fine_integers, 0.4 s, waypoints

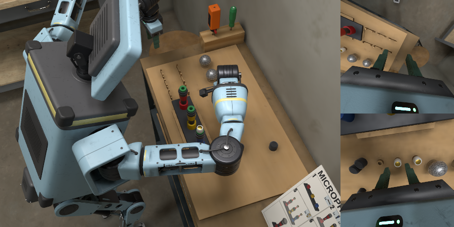R 535 -154 76, 0 -1 -100, 9 100 -1, 41. L 421 198 209, 0 0 -100, 1 100 0, 50. Base. Camera 23 -818 1291, 22 52 -83, 88 -48 -6
53515,-15416,7555,-1464,-31367,114,4131,42086,19839,20879,216,31391,31,4985,0,0,0

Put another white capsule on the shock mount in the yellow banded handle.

53155,-15160,4099,-1468,-31372,110,4131,42064,19829,20902,215,31391,31,4985,-11,10,0
